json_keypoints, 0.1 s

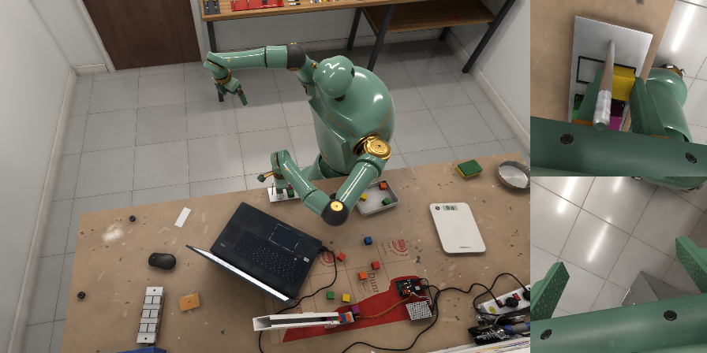R 505 -266 1023, -28 0 -96, -41 91 12, 110. L 471 107 798, 0 0 -100, -29 -96 0, 24. Base. Camera 839 718 2036, -23 -47 -85, -90 44 0
{"right": {"points": [539.3, -265.7, 1137.8, 531.9, -324.8, 1015.0, 478.8, -207.1, 1030.4]}, "left": {"points": [470.6, 106.6, 917.7, 464.2, 85.9, 797.7, 476.9, 127.8, 797.8]}, "base": [0.0, 0.0, 0.000]}

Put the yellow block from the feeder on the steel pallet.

{"right": {"points": [539.8, -265.4, 1137.7, 532.3, -324.5, 1014.9, 479.2, -206.8, 1030.3]}, "left": {"points": [470.2, 106.8, 916.1, 461.5, 78.8, 796.1, 478.7, 135.0, 796.1]}}
